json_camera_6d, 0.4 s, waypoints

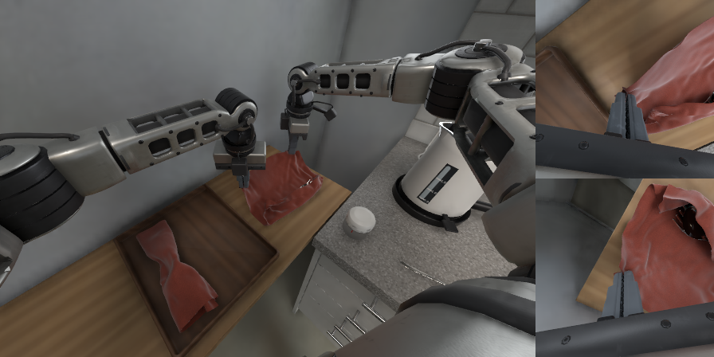R 75 -91 618, -5 69 72, 1 72 -69, 1. L -62 10 517, -2 64 77, 100 1 2, 2. Base. Head -22 45. Camera 444, 0 -71 -71
{"right": {"position": [0.075, -0.091, 0.618], "rotation": [0.999, 0.029, 0.043, 0.009, 0.721, -0.692], "gripper": 0.001}, "left": {"position": [-0.062, 0.010, 0.517], "rotation": [-0.006, -0.771, 0.637, 1.000, 0.011, 0.023], "gripper": 0.002}, "base": [0.000, 0.000, 0.000], "head": [-0.384, 0.785]}

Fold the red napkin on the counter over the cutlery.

{"right": {"position": [0.095, -0.094, 0.585], "rotation": [0.996, 0.052, 0.068, 0.007, 0.740, -0.672], "gripper": 0.000}, "left": {"position": [-0.041, 0.006, 0.487], "rotation": [-0.004, -0.784, 0.620, 0.999, 0.028, 0.041], "gripper": 0.003}, "base": [0.000, 0.000, 0.000], "head": [-0.383, 0.785]}
